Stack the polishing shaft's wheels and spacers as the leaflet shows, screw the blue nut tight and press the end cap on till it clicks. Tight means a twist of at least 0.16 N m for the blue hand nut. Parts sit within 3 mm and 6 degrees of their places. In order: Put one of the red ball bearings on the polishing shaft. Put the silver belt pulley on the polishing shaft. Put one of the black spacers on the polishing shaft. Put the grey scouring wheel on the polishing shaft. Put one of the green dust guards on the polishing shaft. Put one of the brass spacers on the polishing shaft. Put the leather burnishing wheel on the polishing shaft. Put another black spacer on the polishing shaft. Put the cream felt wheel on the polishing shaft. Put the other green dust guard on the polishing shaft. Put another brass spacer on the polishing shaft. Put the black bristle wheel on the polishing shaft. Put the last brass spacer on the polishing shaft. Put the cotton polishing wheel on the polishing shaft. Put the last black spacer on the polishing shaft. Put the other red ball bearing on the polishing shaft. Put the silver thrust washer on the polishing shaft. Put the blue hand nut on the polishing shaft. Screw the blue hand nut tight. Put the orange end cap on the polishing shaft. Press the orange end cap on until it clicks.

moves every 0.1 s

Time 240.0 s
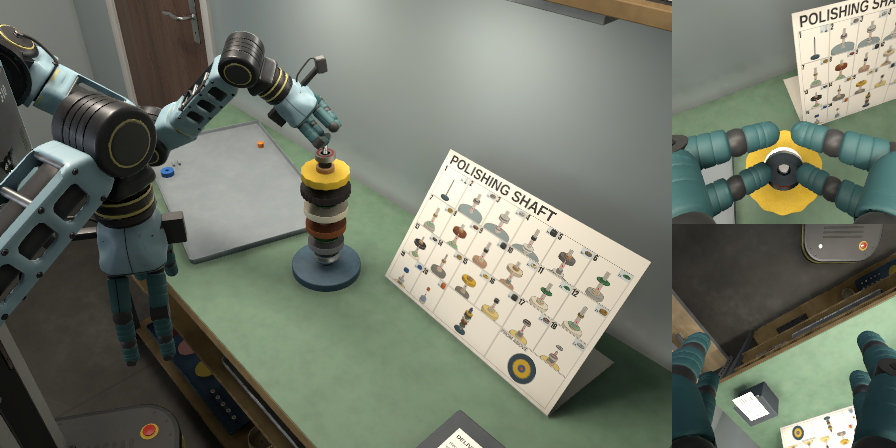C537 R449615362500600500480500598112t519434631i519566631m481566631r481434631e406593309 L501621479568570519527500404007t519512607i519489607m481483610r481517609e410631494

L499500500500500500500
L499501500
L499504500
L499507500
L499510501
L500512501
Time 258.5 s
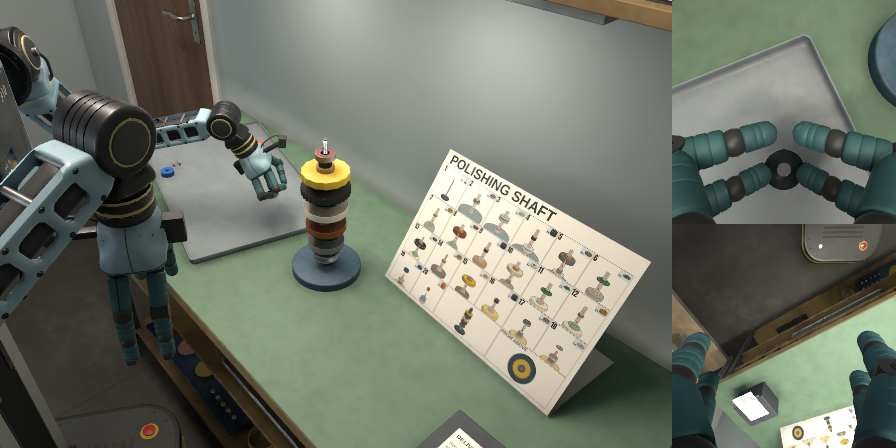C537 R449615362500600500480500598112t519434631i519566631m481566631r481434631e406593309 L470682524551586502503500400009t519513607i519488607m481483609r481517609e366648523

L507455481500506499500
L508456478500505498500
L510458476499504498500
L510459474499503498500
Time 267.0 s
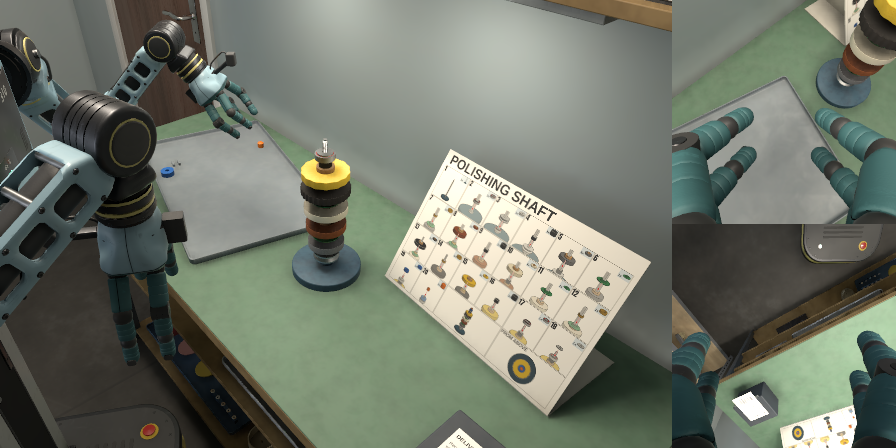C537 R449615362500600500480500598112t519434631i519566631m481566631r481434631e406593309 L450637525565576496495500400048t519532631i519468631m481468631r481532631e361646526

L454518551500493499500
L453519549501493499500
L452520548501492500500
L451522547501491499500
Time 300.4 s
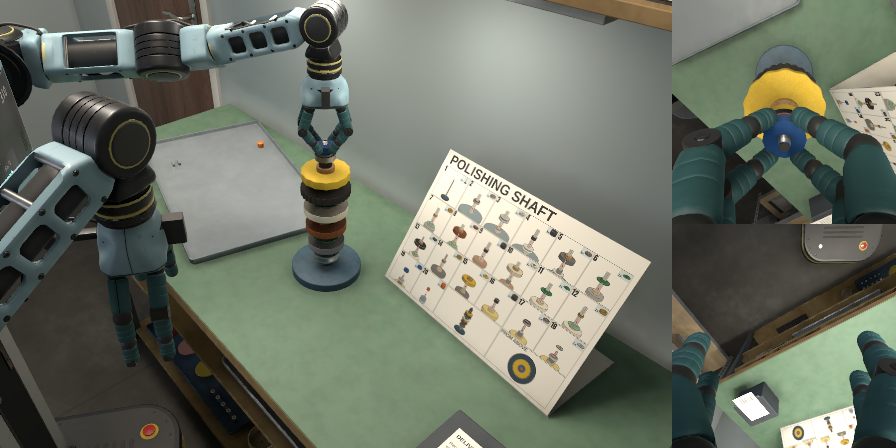C537 R449615362500600500480500598112t519434631i519566631m481566631r481434631e406593309 L497625478500600500600500506012t519514631i519486631m481487630r481514631e424588494

L498499502500477500500t499513501i500488501m500487501r500513501
L497499502500454500500t499511500i500488500m500488500r500511500
L497499501500438500500t500506500m500491500
L497499500500431500500i500497500m500496500
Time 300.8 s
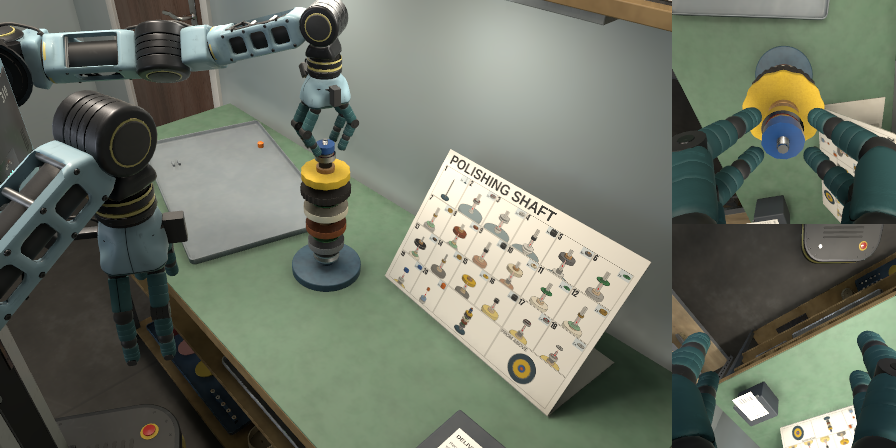C537 R449615362500600500480500598112t519434631i519566631m481566631r481434631e406593309 L497625478500600500584500554036t519526631i519474631m481474631r481526631e424588493

L497499500500430500500i500499500m500499500r500501500
L498500500500430500500
L498500501500430500500
L498500501500430500500
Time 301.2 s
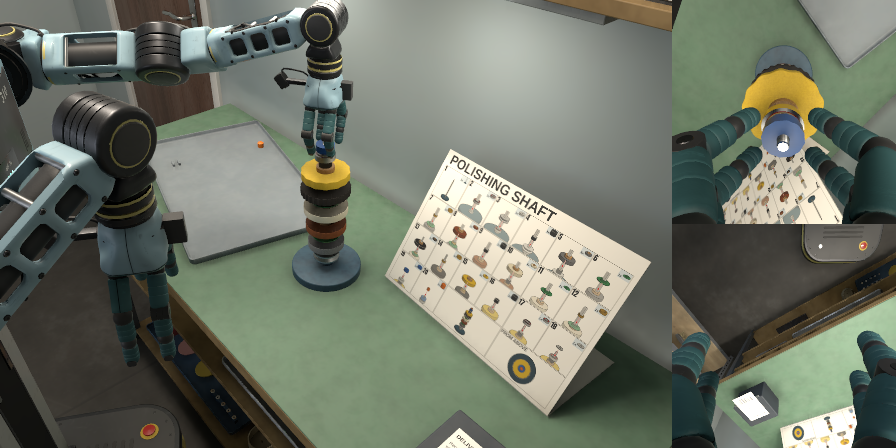C537 R450615362500600500480500598112t519434631i519566631m481566631r481434631e406593309 L497625478500600500517500599037t519527631i519474631m481473631r481526631e424589492

L497499501500430500500
Re502502501 L497499501500430500500e500498499
L497499501500430500500
L498499502500430500500
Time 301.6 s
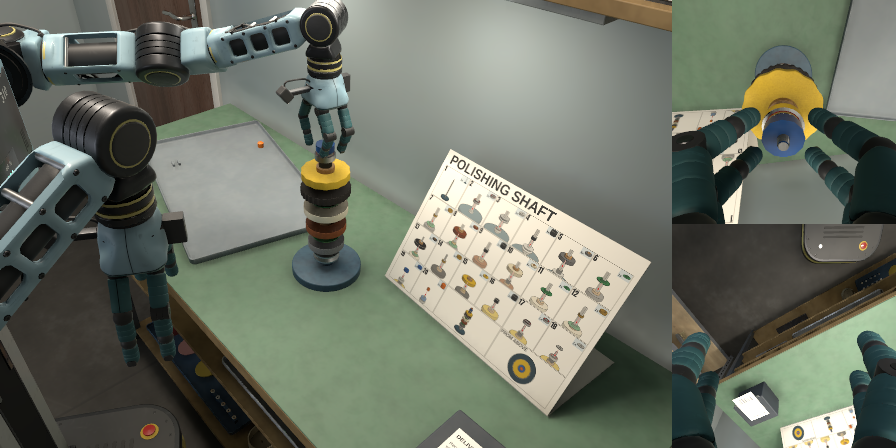C537 R449615362500600500480500598112t519434631i519566631m481566631r481434631e406593309 L497625478500600500439500579037t519527631i519474631m481474631r481526631e424589492

L498500501500430500500
L498500501500430500500
L497500501500430500500
L497499501500430499500
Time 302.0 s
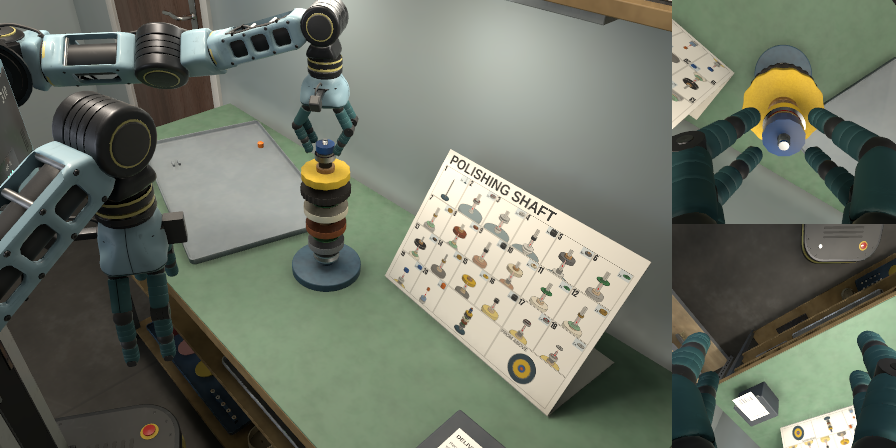C537 R450615362500600500480500598112t519434631i519566631m481566631r481434631e406593309 L497625478499600500400499509037t519527631i519474631m481474631r481526631e424589491

L497499501500430499500
L498499501500430499500
L498500501500430500500
L498499500500430500500
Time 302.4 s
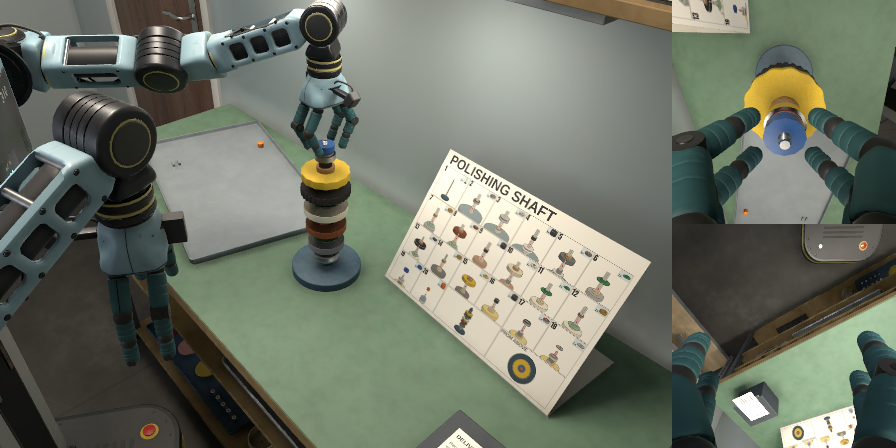C537 R449615362500600500480500598112t519434631i519566631m481566631r481434631e406593309 L497625478500600500426500433037t519527631i519474631m481474631r481526631e424591491

L498499500500430500500
L497499501500430500500
L497500501500430500500
L497500501500430500500
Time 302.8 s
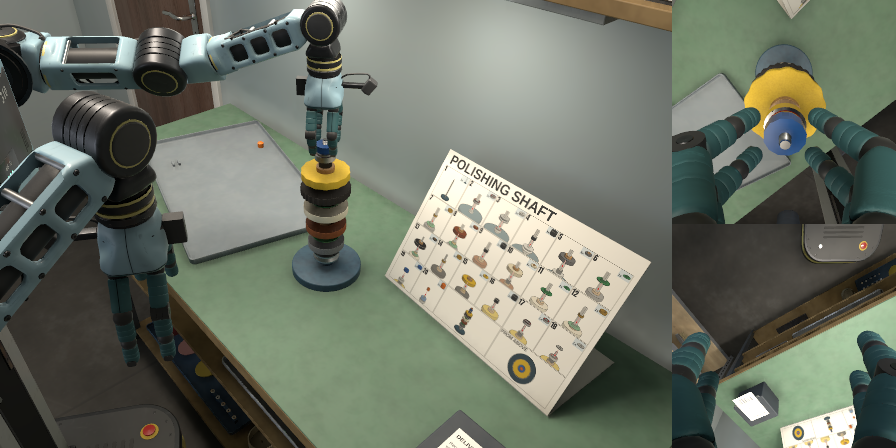C537 R449615362500600500480500598112t519434631i519566631m481566631r481434631e406593309 L497625478500600500499500400037t519527631i519474631m481474631r481526631e424591490

L498500501501430500500e500498498
Re500500500 L498500501501430500500
L498499501501430500500
L498499501500434499500
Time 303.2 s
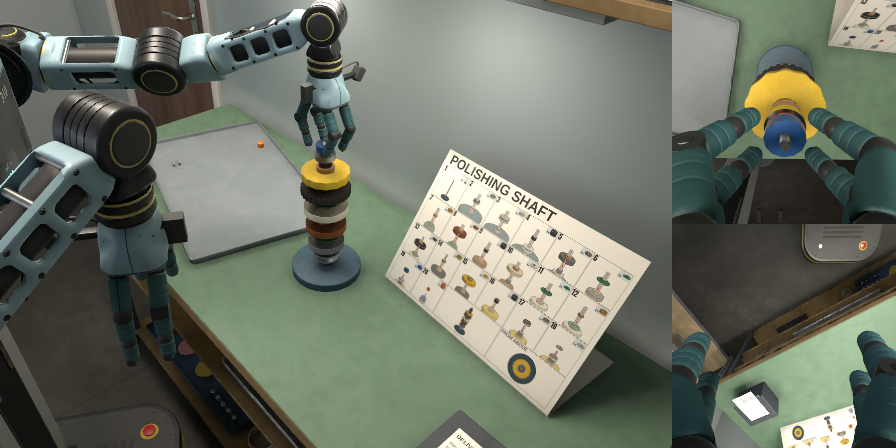C537 R450615362500600500480500598112t519434631i519566631m481566631r481434631e406593309 L497625478500600500573501431037t519527631i519474631m481474631r481526631e424591489

L497500500500453499500
L497500501500475500500
hold
L498499501
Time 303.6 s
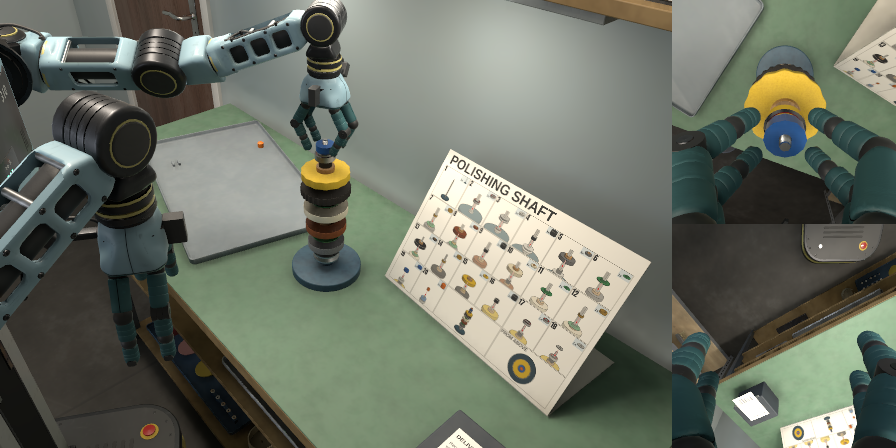C537 R450615362500600500480500598112t519434631i519566631m481566631r481434631e406593309 L497625478500600501591501457037t519527631i519474631m481474631r481526631e424592489

hold
hold
hold
Lt500493500i500506500m500506500r500494500
L497501501t500487500i500512500m500512500r500488500
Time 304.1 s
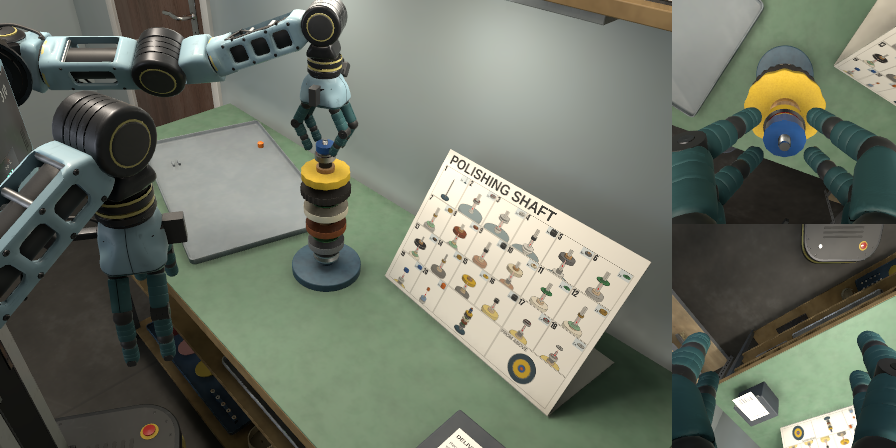C537 R449615362500600500480500598112t519434631i519566631m481566631r481434631e406593309 L497625478500600501590501457031t519523631i519476631m481476631r481524631e424591488

L497502501i500512500m500512500r500488500
L498503501t500492497i500513496m500512496r500487496
L498501501t500498500i500504500m500504500r500496500
L498500501500504499500t500495498i500507498m500506498r500492497
